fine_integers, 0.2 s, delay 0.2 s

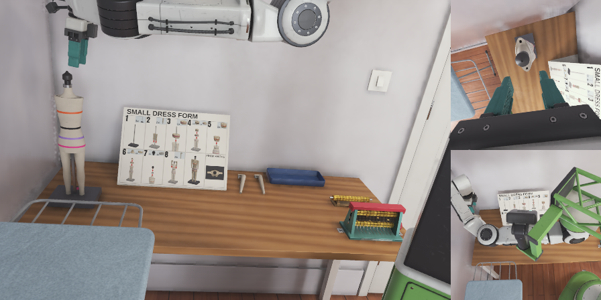R 944 125 478, 11 7 -99, 57 -82 0, 46. Base. Camera -2 776 683, 48 -79 -38, -82 -56 10
94431,12480,47796,-29552,-9311,-1905,4612,0,0,0

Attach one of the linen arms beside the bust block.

88921,8070,49378,-28333,-8931,-5701,4606,-3,-4,0
